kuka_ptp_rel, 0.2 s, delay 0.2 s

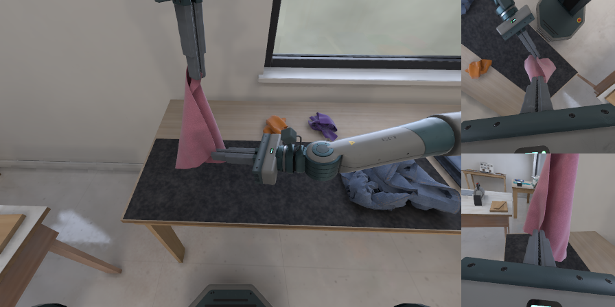R joints 88 46 -113 137 -16 -22 -87, 475 36 241, 29 92 -26, 95 -31 0, 2. L joints 144 19 -118 100 139 -80 111, 501 65 462, 0 0 -100, -74 67 1, 2. Torso joints 716. Base. Head 0 49. Camera 133 -1 638, 66 0 -75, 0 -100 0

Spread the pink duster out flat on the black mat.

R: GRIP(0.0)
L: GRIP(0.1)
